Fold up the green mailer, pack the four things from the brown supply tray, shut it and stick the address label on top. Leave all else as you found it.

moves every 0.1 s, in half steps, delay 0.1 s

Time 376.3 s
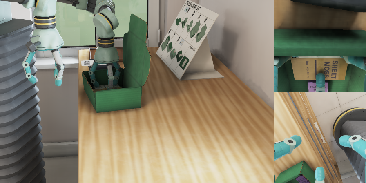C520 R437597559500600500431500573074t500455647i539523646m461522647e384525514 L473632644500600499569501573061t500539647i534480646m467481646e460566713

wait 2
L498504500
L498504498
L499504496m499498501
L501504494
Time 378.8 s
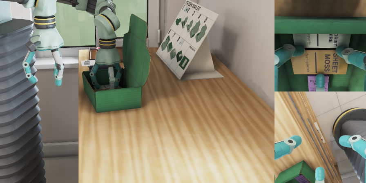C520 R437597559500600500431500573074t500455647i539523646m461522647e384525514 L475632639500600499569501573064t500539647i535481647m464479647e461566708

L498492502
L497490503i497499499
Lm501500500
Li502501500m503501499
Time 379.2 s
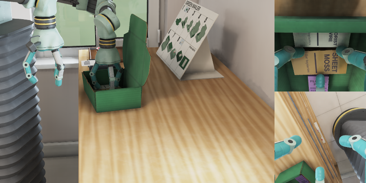C520 R437597559500600500431500573074t500455647i539523646m461522647e384525514 L475632639500600499569501573064t500539647i531479646m463479648e461566708

L498496502m503502499
Li502501501
hold
Lt500504500i505498500m497498500
L498492502t500513500i512494500m489494500
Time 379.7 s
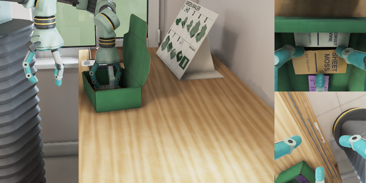C520 R437597559500600500431500573074t500455647i539523646m461522647e384525514 L474631639500600499569501573062t500539647i533480647m466480647e461565708

L500488502t500521500i518490500m482490500
L499484506497500497500t500522500i520489500m480489500
L498486508495500497500
L498488510491500496500
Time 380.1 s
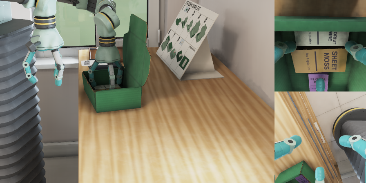C520 R437597559500600500431500573074t500455647i539523646m461522647e384525514 L475630639500600499569501573100t500559647i550471647m450471647e461565708

L498492510488500497500
L500492510486500497500
L499492512486500497500
L497492512485500495500
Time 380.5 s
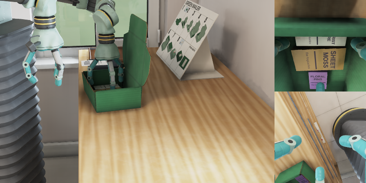C520 R437597559500600500431500573074t500455647i539523646m461522647e384525514 L475629640502600493569504573115t500565647i557467647m443467647e460565713

L497492512487500495500
L498494508489500495500
L499496506492500498500
hold
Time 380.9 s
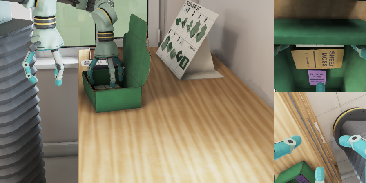C520 R437597559500600500431500573074t500455647i539523646m461522647e384525514 L475628641504599485569508572115t500566647i557467647m443467647e459567719

hold
L497498503498500500500
hold
hold
